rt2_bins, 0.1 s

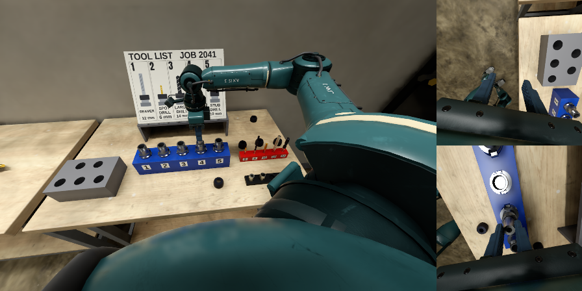R 455 -263 967, 0 0 -100, 83 -56 0, 21. L 493 266 1052, 0 0 -100, 64 -77 0, 50. Base. Head -40 46. Camera 91 -52 1336, 53 -45 -72, -64 -76 0

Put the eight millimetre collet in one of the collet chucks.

0 128 128 126 128 128 128 255 128 128 128 128 128 128 139 128 128 128 128 128
